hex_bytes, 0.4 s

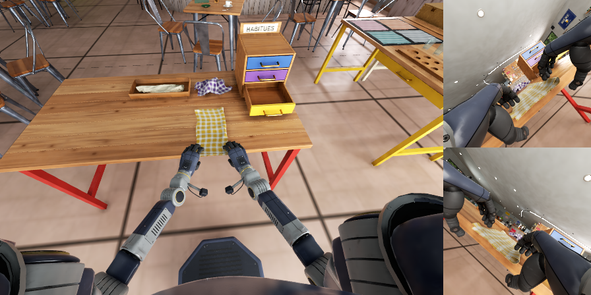R 29 656 430, -31 70 65, -29 -72 63, 53, tips 15 13 124, 21 81 125, 3 81 125, -13 82 122, -27 84 109. L -102 655 417, 19 70 69, -18 71 -68, 53, tips 15 -13 124, 21 -81 125, 4 -81 125, -12 -82 122, -28 -84 109. Base. Head -6 54. Camera 663, 0 81 58, 100 0 0

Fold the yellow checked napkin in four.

7F18248708008008009548038567FE8007AE7FA8097B37FF80079C8008017A68007ED7D98718008008009547FF7AD8007FA84F80080085580080085E80080B841800800800800800800
